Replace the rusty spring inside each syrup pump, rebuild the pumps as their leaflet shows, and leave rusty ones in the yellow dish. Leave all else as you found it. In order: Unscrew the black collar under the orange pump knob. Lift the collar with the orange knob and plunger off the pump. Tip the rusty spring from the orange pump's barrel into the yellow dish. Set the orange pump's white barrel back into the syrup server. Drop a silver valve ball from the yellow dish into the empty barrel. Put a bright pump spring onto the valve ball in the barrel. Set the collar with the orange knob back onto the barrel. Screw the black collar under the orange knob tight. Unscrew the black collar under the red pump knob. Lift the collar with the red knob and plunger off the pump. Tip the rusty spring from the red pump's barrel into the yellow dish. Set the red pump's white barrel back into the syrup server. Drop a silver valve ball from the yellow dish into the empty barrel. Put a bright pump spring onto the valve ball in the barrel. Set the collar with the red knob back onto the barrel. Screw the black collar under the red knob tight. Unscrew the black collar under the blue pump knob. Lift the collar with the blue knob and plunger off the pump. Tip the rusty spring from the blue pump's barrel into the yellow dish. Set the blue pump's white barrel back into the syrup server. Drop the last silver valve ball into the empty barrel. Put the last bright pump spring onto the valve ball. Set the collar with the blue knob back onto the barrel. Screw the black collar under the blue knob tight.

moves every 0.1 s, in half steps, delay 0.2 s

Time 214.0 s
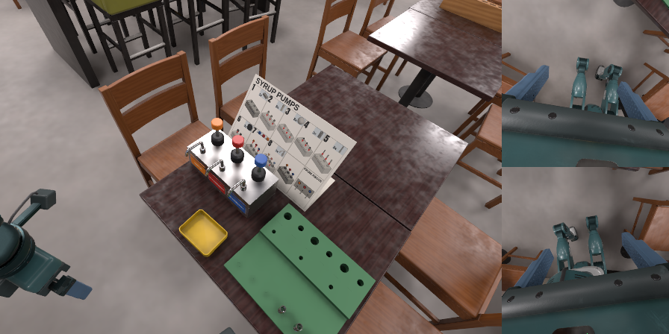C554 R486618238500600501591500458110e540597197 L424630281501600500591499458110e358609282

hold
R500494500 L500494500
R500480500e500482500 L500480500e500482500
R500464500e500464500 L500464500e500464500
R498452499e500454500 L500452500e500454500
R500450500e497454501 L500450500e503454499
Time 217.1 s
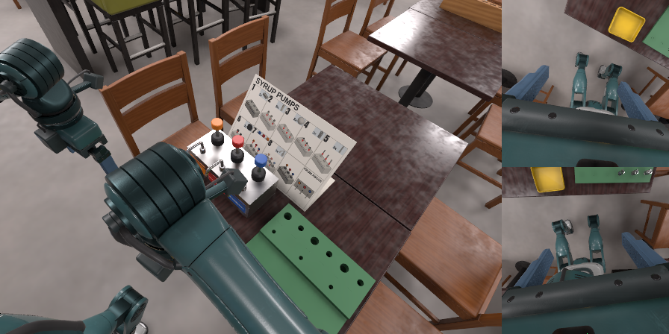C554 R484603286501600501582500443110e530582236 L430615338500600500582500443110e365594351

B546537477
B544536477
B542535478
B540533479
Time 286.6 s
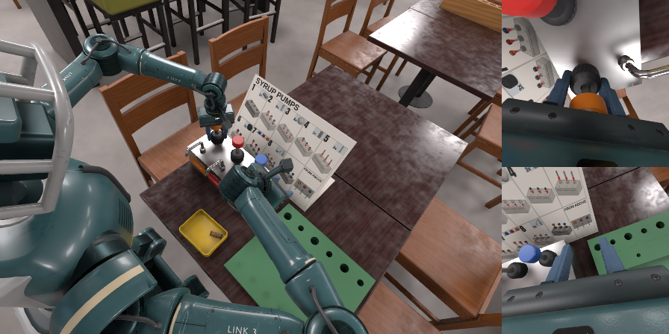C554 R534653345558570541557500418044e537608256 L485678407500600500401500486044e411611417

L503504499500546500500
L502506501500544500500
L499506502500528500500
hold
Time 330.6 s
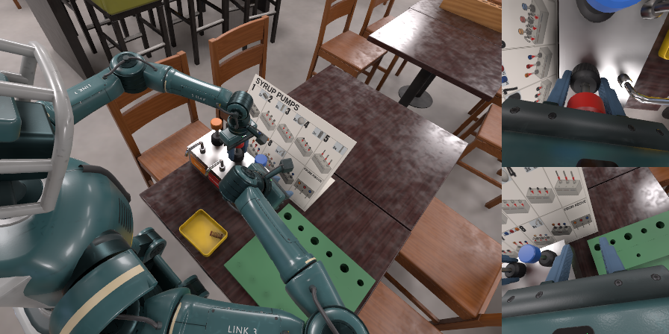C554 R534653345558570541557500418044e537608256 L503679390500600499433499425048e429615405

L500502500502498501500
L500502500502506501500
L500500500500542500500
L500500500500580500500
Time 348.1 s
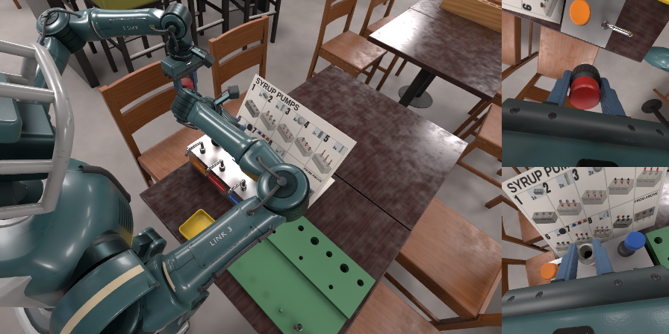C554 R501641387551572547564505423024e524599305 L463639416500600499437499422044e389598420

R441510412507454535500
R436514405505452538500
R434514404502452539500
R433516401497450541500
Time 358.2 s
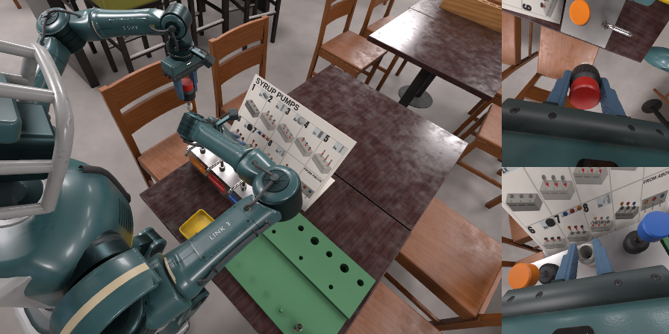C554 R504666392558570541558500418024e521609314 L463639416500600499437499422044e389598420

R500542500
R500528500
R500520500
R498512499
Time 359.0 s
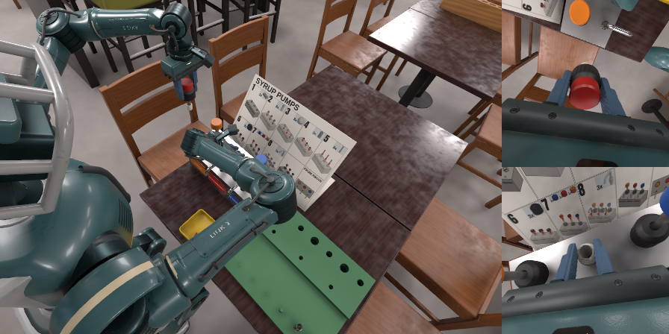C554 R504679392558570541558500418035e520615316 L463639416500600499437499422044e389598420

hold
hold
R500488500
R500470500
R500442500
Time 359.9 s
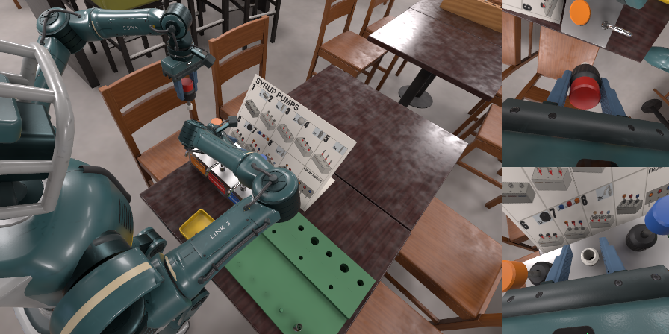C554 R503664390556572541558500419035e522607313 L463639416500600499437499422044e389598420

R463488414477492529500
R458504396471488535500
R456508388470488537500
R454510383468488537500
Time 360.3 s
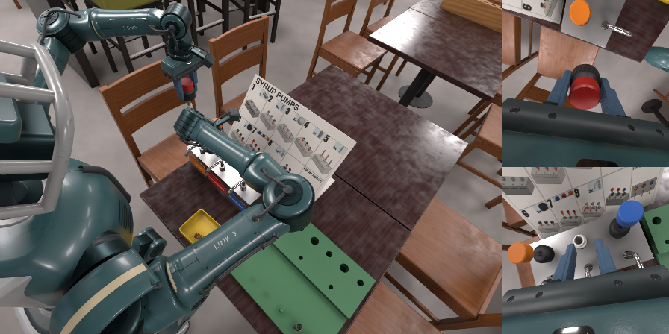C554 R498659377542584534562500422030e528604302 L463639416500600499437499422044e389598420

R451512383466488537500
R452530391467488535500
R457552404469488529500
R468578426476492521500
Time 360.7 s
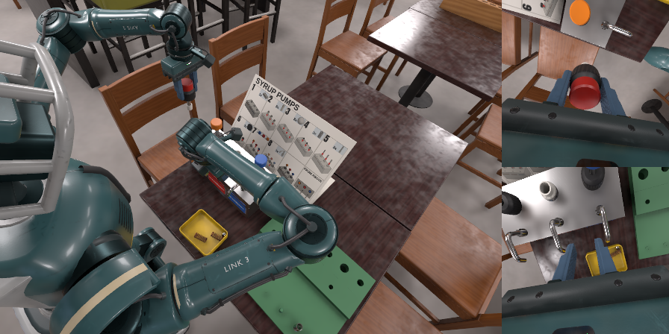C554 R487662350513598513570500429030e534607289 L463639416500600499437499422044e389598420

R480594447484496514500
R489592470491498509500
R494578486
R498554495
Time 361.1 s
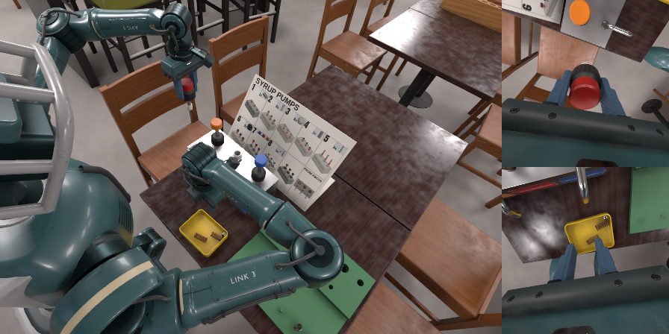C554 R482678338502600501573499432030e536619285 L463639416500600499437499422044e389598420

R499534497
R500516500
Re498496504
hold
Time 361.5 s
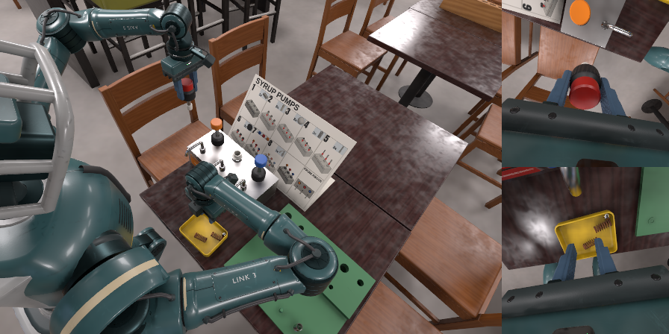C554 R482688337501600500573499432030e536624285 L463639416500600499437499422044e389598420

hold
R501502498500508500494
R502504496500520500500
R506510492500536500500
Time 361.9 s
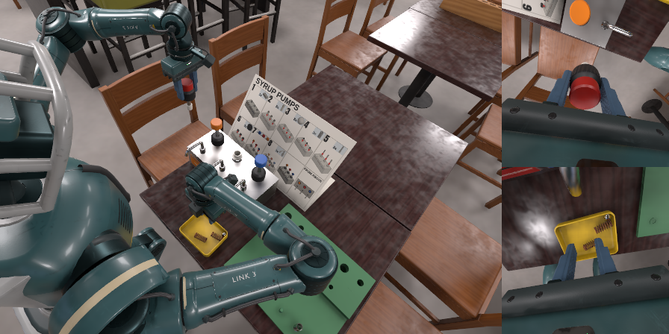C554 R482688337501600500573500432030e536623285 L463639416500600499437499422044e389598420

R510516489500554500500
R509520487500572500500
R510524485500584500500
R512524481500590500500
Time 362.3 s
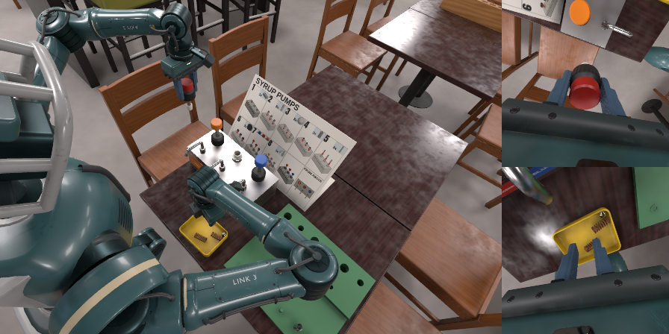C554 R483692335501600500541499409024e537626282 L463639416500600499437499422044e389598420

R512524481500588500500e504514475
R512520486500578500500e503514477
R510518489500564500500e501516480
R507530490500544500500e498520486
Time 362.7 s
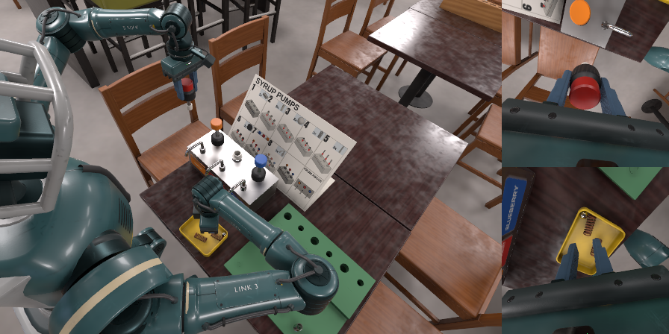C554 R486697331501600499480499402024e537630277 L463639416500600499437499422044e389598420

R504542493500526500500
R502546496500512500500
R500544500
R499536502
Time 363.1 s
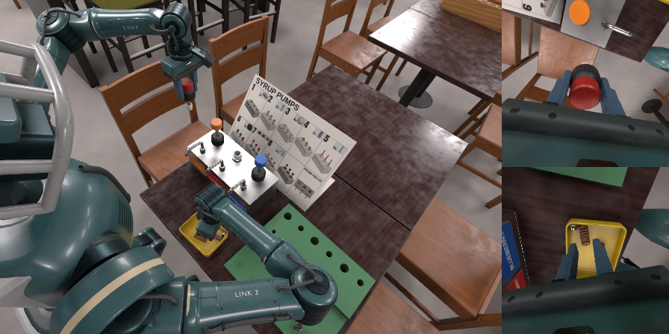C554 R487703330500600499458499409024e537635275 L463638416500600499437499422044e389598420

R499526502500500500485
R500514500
hold
hold
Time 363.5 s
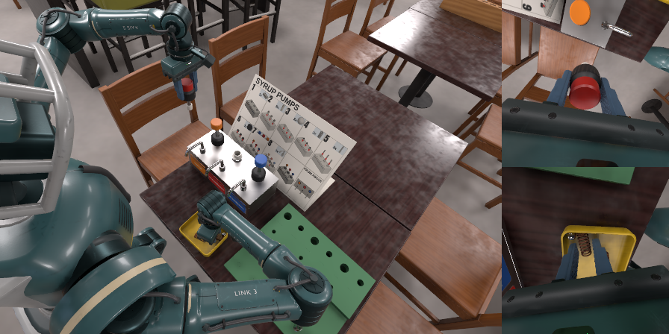C554 R487710330500600499457499410017e536638275 L463639416500600499437499422044e389598420

R499492502
R498482504
R489472508500504500500
R478470512500508500500
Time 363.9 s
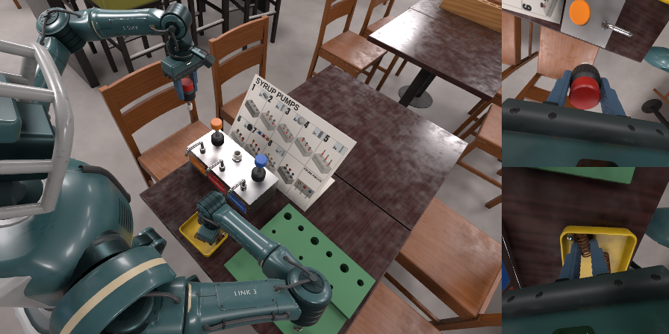C554 R487709330500600499457499410016e536637276 L463639416500600499437499422044e389598420

R461480520500516500500
R446492527500524500500
R440498530500528500500
R443500529500528500500
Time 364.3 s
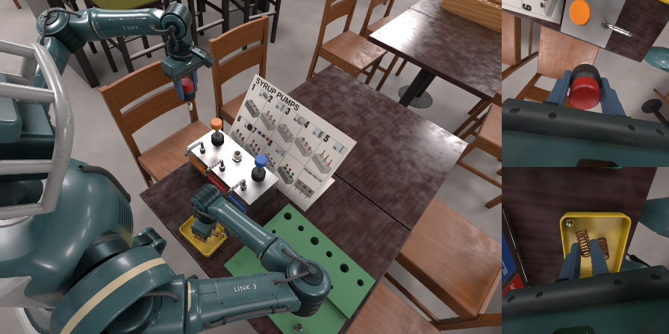C554 R481704333500600499450499414016e534638284 L463639416500600499437499422044e389598420

R454508519502522501500
R465516507502514501500
R478522495
R485524490e491510509
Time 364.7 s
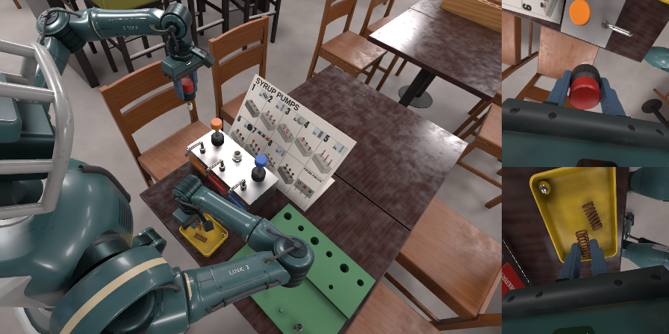C554 R469706338500600499434499425016e530643294 L463639416500600499437499422044e389598420

R488522489500500500500
R489514490500500500514
R493506492500500500506
hold
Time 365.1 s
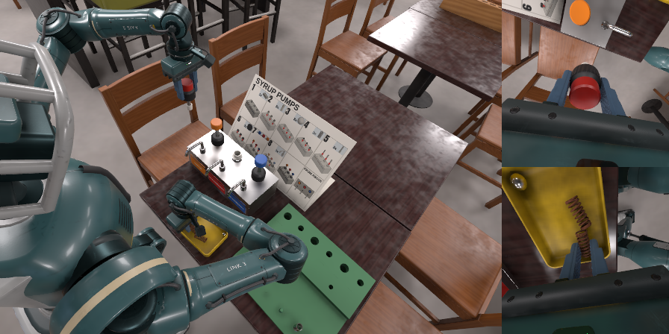C554 R467710336500600499434500425016e529645295 L463639416500600499437499422044e389598420

hold
hold
hold
R500488500
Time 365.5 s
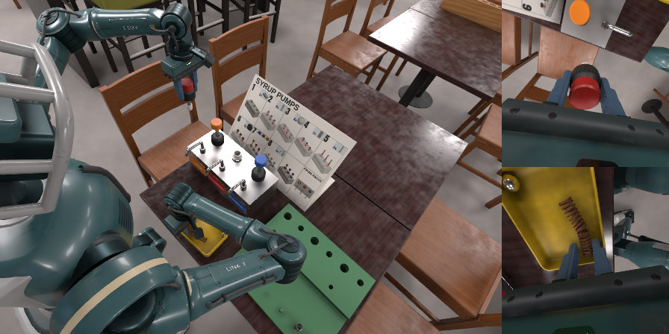C554 R466710336500600500434500425022e529645295 L463639416500600499437499422044e389598420

R502472501
R513450497
R528436494
R555442485
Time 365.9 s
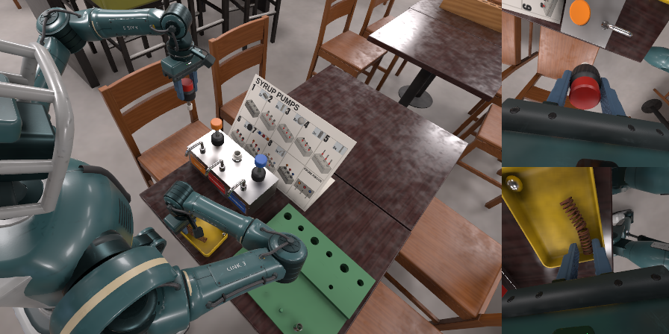C554 R467704335500600500434500425022e530642295 L463639416500600499437499422044e389598420

R577456476
R581466474
R571472480
R552480486
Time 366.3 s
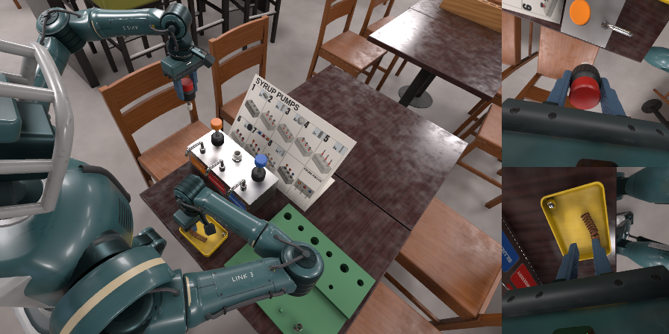C554 R481694331500600500434500425022e536634280 L463639416500600499437499422044e389598420

R531488491
R515494496
hold
hold
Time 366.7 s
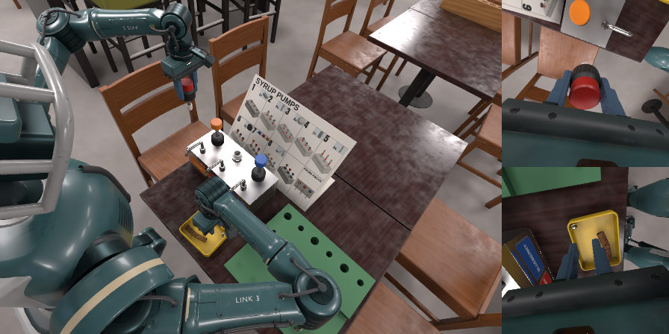C554 R489691329500600500434500425022e538631272 L463639416500600499437499422044e389598420

hold
R504514502500500500478
R510528503500498500500
R518546505500496500500
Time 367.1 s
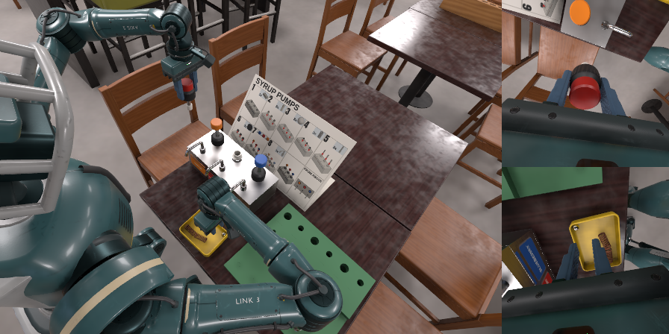C554 R489692329500600500434500425020e538631272 L463639416500600499437499422044e389598420

R523558507
R515558505500498500500
R505546503
R500532500
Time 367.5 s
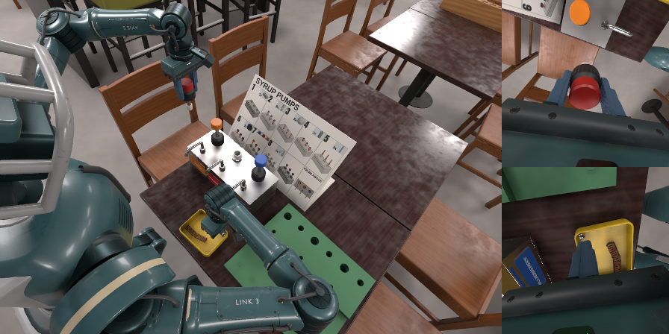C554 R493704331500600499436499424000e537636271 L463639416500600499437499422044e389598420

R496520500
R481510493e497504510
R464504486e497504514
R463494484
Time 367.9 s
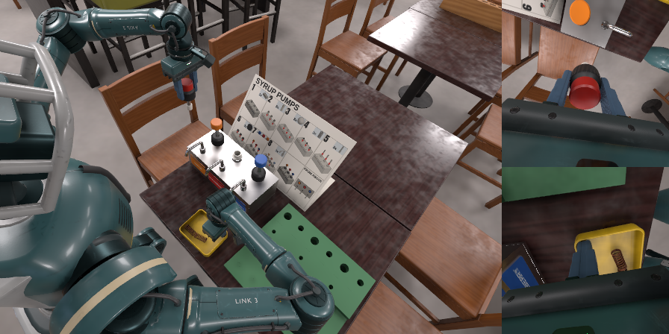C554 R492707330500600500436500423000e536638271 L463638416500600499437499422044e389598420

R469478486500500500528
R479456492
R488442496
R496442498
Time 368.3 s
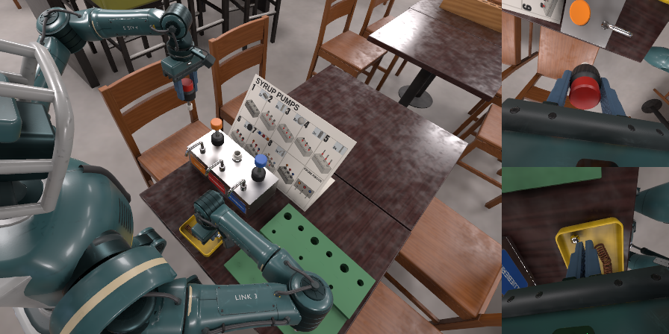C554 R485701328500600500436500423017e536637274 L463639416500600499437499422044e389598420

R498450499
R500466500
R498482499
hold
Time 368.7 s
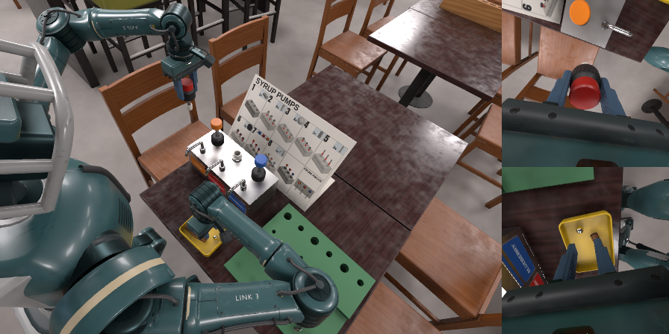C554 R485692327500600500436500424028e537632274 L463639416500600499437499422044e389598420

R500498500
hold
hold
R502510501500500500497
R506522501
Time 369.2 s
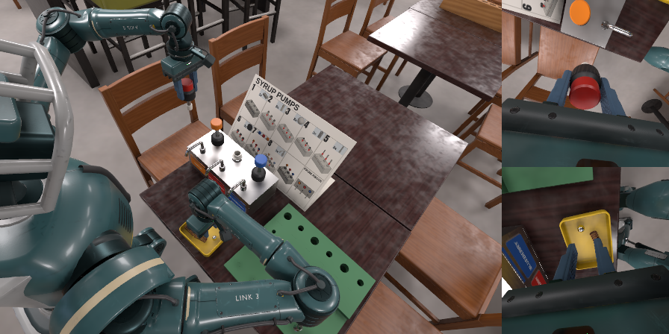C554 R485691327500600500436500423027e537632274 L463639416500600499437499422044e389598420

R512538504
R512550506
R509556505
R505552503
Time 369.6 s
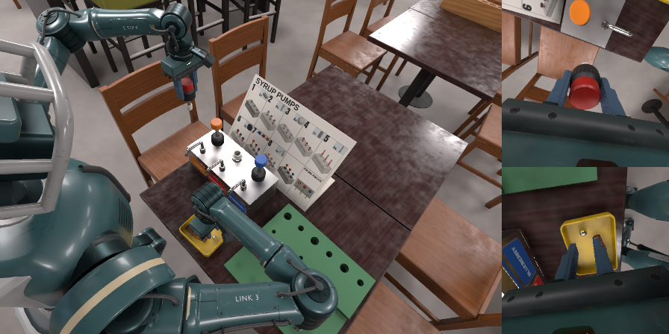C554 R487698328500600499436500424025e537635273 L463639416500600499437499422044e389598420

R502542501
R500534500500500500500e497508505
R498524499e499502506
R500516500500500500483e499504502
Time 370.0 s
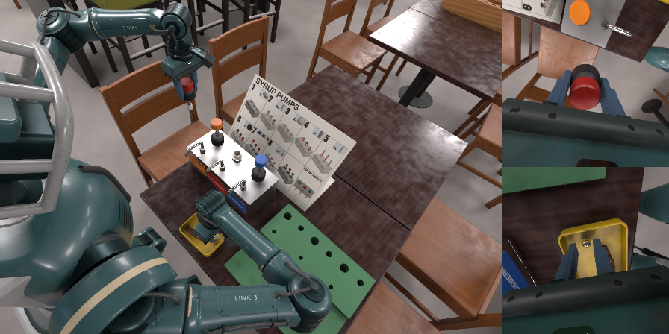C554 R487708328500600499436499423025e536639273 L463639416500600499437499422044e389598420

R500508500e498508499
R500504500
hold
hold
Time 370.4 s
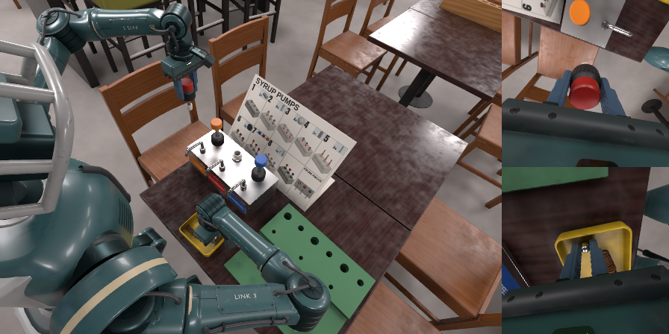C554 R487710329500600499436499423014e536640273 L463639416500600499437499422044e389598420

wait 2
R500486500
R500470500
R500442500
R502418501
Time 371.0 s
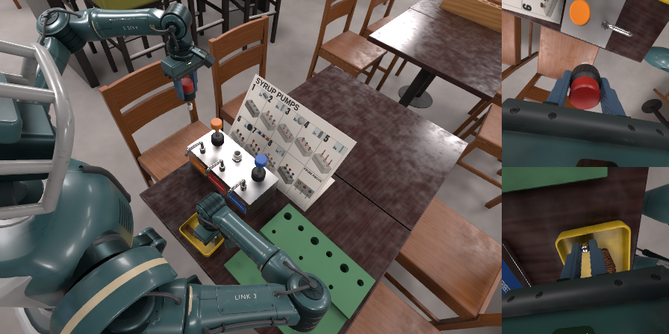C554 R487707328500600499436499423014e536639273 L463639416500600499437499422044e389598420

R501396498
R499384497
R499378502e504434509
R501380507500496500500e503430513
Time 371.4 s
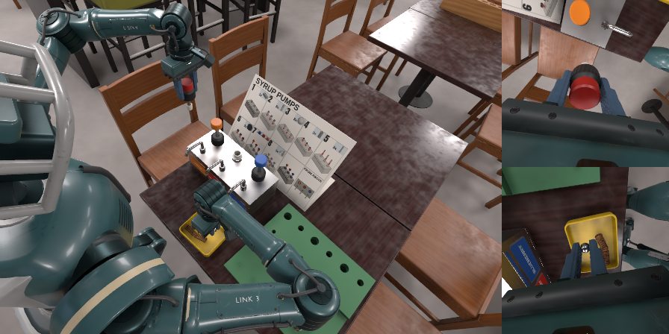C554 R487683328500600500436500423014e538629273 L463639416500600499437499422044e389598420

R503390524500488500500
R510404543498476499500
R519430573498460499500
R524458595500448500500
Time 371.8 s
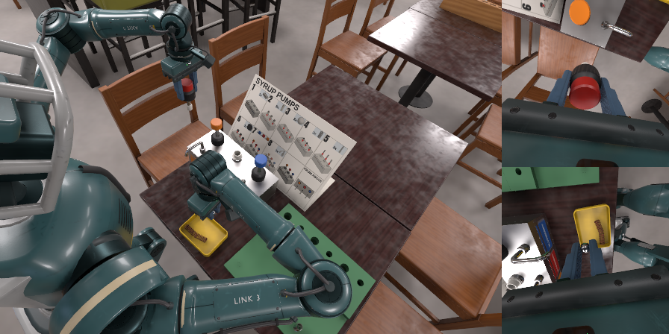C554 R488663333501600499443500418014e538616277 L463639416500600499437499422044e389598420

R529482611500440500500
R530494618500434500500
R531502621502432501500
R530502618503432499500
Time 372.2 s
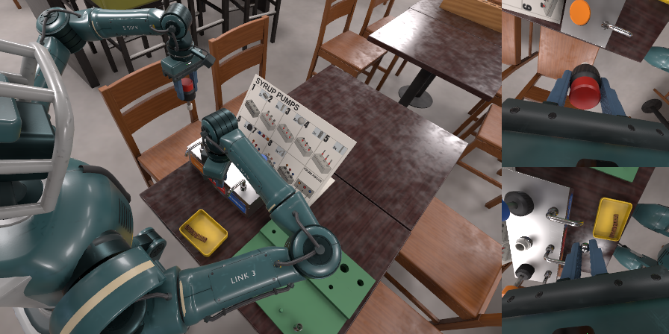C554 R494657356500600498482498402014e533615293 L463639416500600499437499422044e389598420

R533504613503434499500
R532506606503438499500
R526512590503448499500
R519520573501458498500
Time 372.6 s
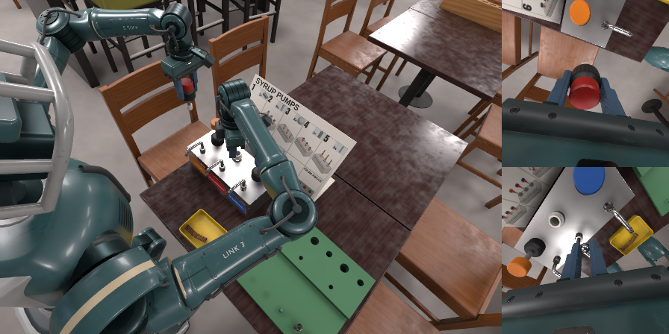C554 R500657380500600499530499405014e525615310 L463639416500600499437499422044e389598420

R512546547501474498500
R508568524503486499500
R504572509
R503562504501498498500
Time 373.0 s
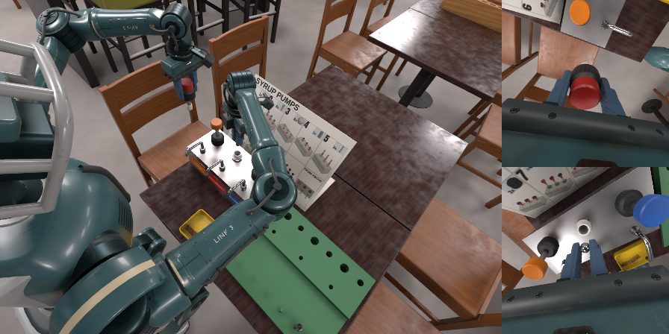C554 R502666390500600499550499413014e520618317 L463639416500600499437499422044e389598420

R500546500
R500530500
R501514498
hold
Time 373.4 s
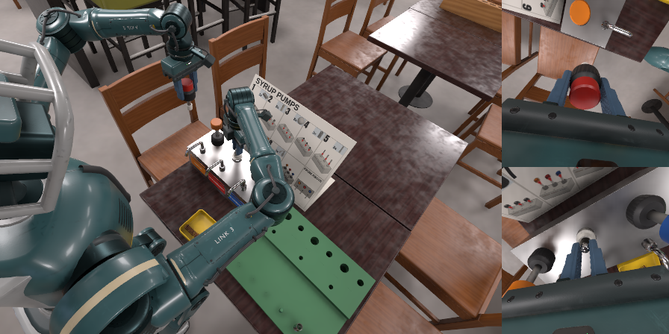C554 R502676391501600500551499414014e520623317 L463639416500600499437499422044e389598420

hold
hold
R500500500500500500515
R500500500500500500510
hold
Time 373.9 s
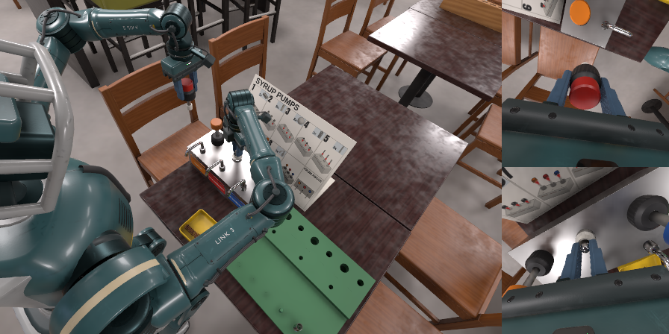C554 R502676391501600500550499414019e520624317 L463639416500600499437499422044e389598420

hold
R500492500500500500516
R500480500
R501456498
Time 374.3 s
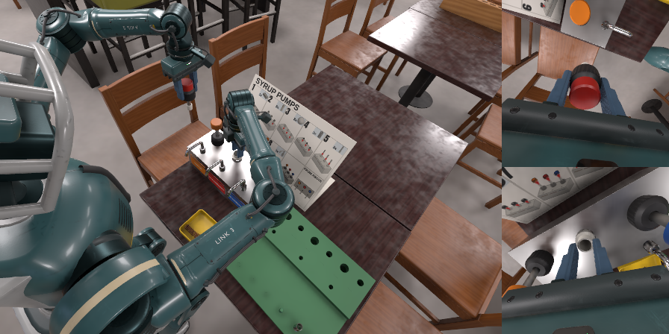C554 R502676391501600500550499414027e520623317 L463639416500600499437499422044e389598420

R503428495
R511416479
R518424455
R529450425
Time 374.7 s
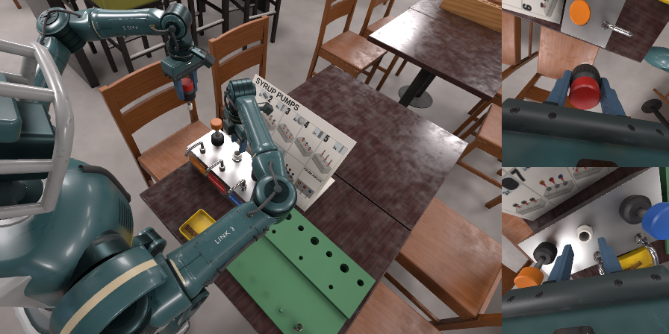C554 R504661387501600500551500414040e521617316 L463639416500600499437499422044e389598420

R536480397
R542504378
R541516371
R541520371
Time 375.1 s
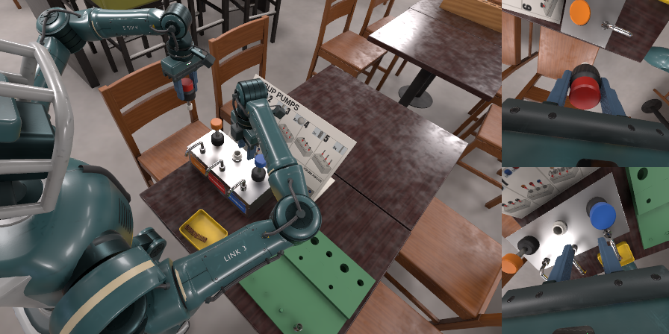C554 R512657365501600501551500414040e532615297 L463639416500600499437499422044e389598420

R541518375
R544518374e515506369
R546518373
R547518371
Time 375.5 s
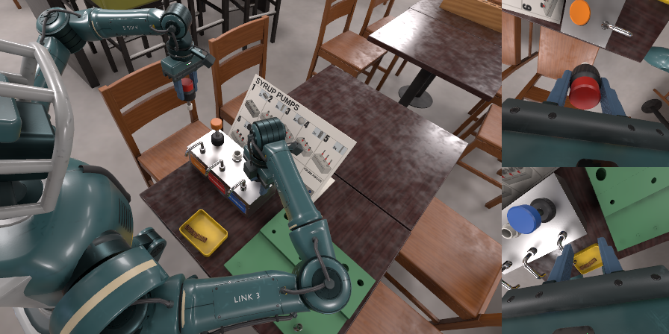C554 R520660342501600501550500414040e539618270 L463639416500600499437499422044e389598420

R547518371
R547518371
R546518369
R544518368
